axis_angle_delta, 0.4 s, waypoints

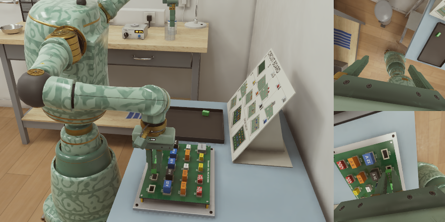R 397 -533 75, 0 0 -100, -100 9 0, 14. L 428 211 317, 0 0 -100, 0 -100 0, 110. Base. Camera 460 -1265 654, -3 88 -48, 100 4 0

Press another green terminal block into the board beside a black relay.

right position: 0.0 -0.1 -0.5; rotation: -0.29 -0.79 0.54 0.2; gripper: 0.0
left position: 0.0 0.0 0.0
base: 0.0 0.1 0.0
